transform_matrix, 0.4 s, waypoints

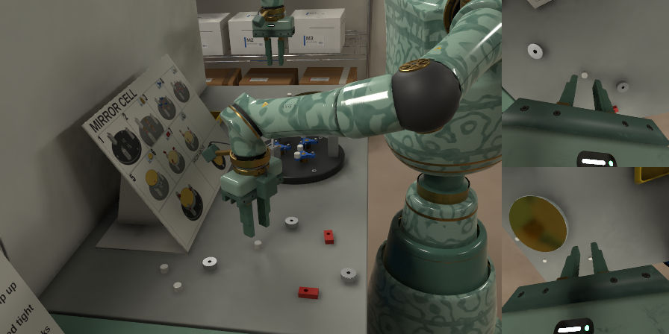R 381 -335 158, 0 0 -100, 95 -32 0, 22. L 485 318 51, 0 0 -100, -73 -68 0, 30. Base. Camera 492 1087 587, -1 -88 -48, -100 5 -8
right matrix: 0.316 0.949 0.000 0.381 0.949 -0.316 0.001 -0.335 0.001 -0.001 -1.000 0.158; gripper: 0.022
left matrix: 0.685 -0.729 0.001 0.485 -0.729 -0.685 0.000 0.318 0.000 -0.001 -1.000 0.051; gripper: 0.030
base: 0.000 0.000 0.000

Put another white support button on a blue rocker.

right matrix: 0.316 0.949 0.001 0.381 0.949 -0.316 0.002 -0.335 0.002 0.000 -1.000 0.158
left matrix: 0.685 -0.729 0.000 0.487 -0.729 -0.685 0.000 0.318 0.000 0.000 -1.000 0.016
